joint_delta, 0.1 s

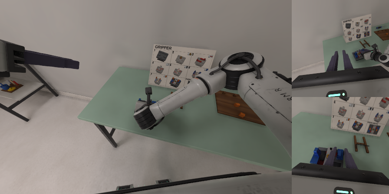R joints 90 13 -117 113 -143 98 130, 503 -98 86, 73 -28 -62, -36 -93 0, 32. L joints 77 73 -41 134 -94 72 32, 455 191 376, 69 -43 -58, -53 -85 0, 19. Torso joints 342. Base. Head -7 48. Camera 149 -9 530, 67 -8 -74, -11 -99 0

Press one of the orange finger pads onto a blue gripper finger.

R522511521521522512487500 L500500500501500500500500 B500500500 E500500
